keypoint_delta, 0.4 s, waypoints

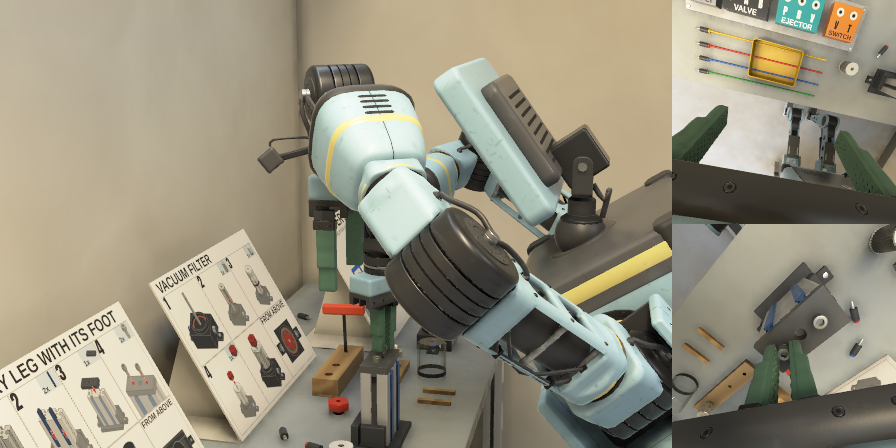R 69 520 1492, -1 100 0, -72 0 -70, 12. L 2 294 1118, 0 100 1, 27 -1 96, 110. Base. Camera 679, 0 21 98, 100 2 0

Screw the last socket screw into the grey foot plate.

R500501501499500478504500524 L500500501 B500500500
